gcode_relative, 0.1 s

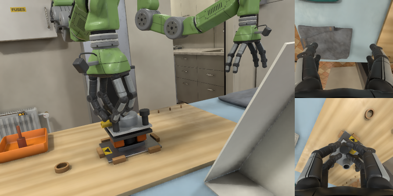R 610 -174 125, -1 0 -100, -78 -62 0, 11, tips 19 -13 146, 18 13 147, -18 13 146, -18 -13 146. L 478 386 153, 0 0 -100, 0 -100 0, 126, tips 18 74 147, 18 -74 147, -18 -74 147, -18 74 147. Base. Camera 1091 -290 280, -89 38 -25, 41 91 -9

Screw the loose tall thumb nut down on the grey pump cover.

T1 G91 G1 X0.0 Y0.0 Z0.0 A0.1 B-0.2 C12.7 S10.5
